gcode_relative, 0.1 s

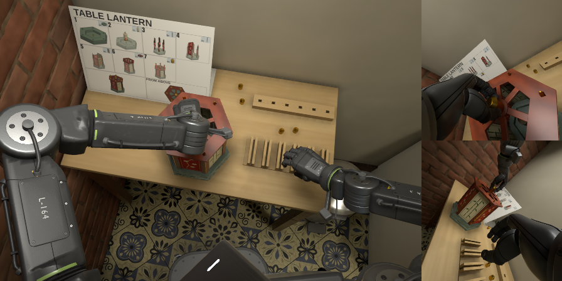R 368 -205 196, 22 14 -96, 71 66 26, 25, tips 12 21 104, 17 58 106, 3 58 105, -10 58 102, -23 60 92. L 509 36 239, 3 1 -100, -100 -5 -3, 16, tips 12 -23 105, 20 -50 105, 6 -52 105, -9 -35 49, -18 -35 44. Base. Camera 151 25 1063, 34 -3 -94, -9 -100 0

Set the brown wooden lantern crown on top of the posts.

T1 G91 G1 X0.0 Y0.0 Z0.0 A0.0 B0.0 C0.0 S25.1
T2 G91 G1 X0.0 Y-0.1 Z-0.5 A0.0 B0.0 C0.0 S1.2
T2 M100 (thumb) -0.1 3.2 1.0
T2 M100 (index) 0.9 -1.2 0.5
T2 M100 (middle) 0.3 -2.5 1.0
